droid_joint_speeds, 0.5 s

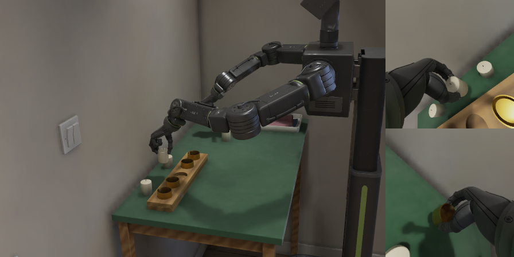R joints 86 43 -104 100 47 -56 71, 584 -156 97, 0 0 -100, 100 6 0, 42, tips 12 9 104, 21 64 105, 5 65 105, -9 36 47, -18 35 43. L joints 68 52 -75 89 52 -57 42, 621 279 110, 0 0 -100, -100 2 0, 33, tips 13 -13 104, 20 -59 105, 5 -58 105, -8 -35 47, -18 -35 43. Torso joints 785. Base. Camera -8 1644 749, 32 -88 -35, -94 -33 -5

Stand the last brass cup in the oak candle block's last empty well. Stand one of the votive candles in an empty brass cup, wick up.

[0.01, -0.03, 0.02, 0.02, 0.03, -0.01, -0.04, 0.66, 0.000, 0.000, 0.000, 0.000, 0.000, 0.000, 0.000, 0.000, 0.000, 0.000, 0.000, 0.000, 0.000, 0.000, 0.000, -0.01, 0.07, 0.01, 0.07, 0.03, 0.01, -0.04, 0.77, 0.000, 0.000, 0.000, 0.000, 0.000, 0.000, 0.000, 0.000, 0.000, 0.000, 0.000, 0.000, 0.000, 0.000, 0.000, 0.000, 0.000, 0.000, 0.000]
